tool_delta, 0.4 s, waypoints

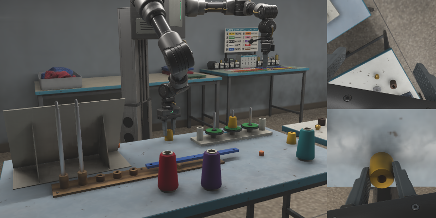R 18 446 1451, 0 100 0, -81 0 -59, 35. L 570 157 1763, 0 100 0, 35 0 94, 110. Camera 485, 0 22 98, 100 2 0

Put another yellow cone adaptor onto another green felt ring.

R507487424500500500493 L500500500500500500500
